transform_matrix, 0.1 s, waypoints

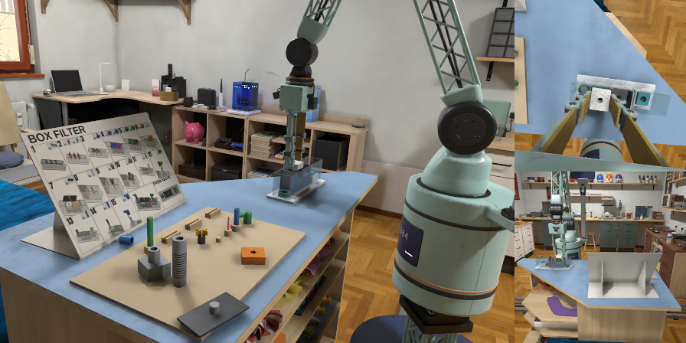R 450 -247 131, 0 0 -100, -61 -79 1, 46. Base. Camera 751 1013 465, -14 -95 -29, -99 13 6
matrix: 0.792 -0.610 -0.005 0.450 -0.610 -0.792 -0.004 -0.247 -0.001 0.006 -1.000 0.131; gripper: 0.046
base: 0.000 0.000 0.000

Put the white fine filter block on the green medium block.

matrix: 0.798 -0.603 -0.001 0.449 -0.603 -0.798 0.004 -0.248 -0.004 -0.002 -1.000 0.122; gripper: 0.034
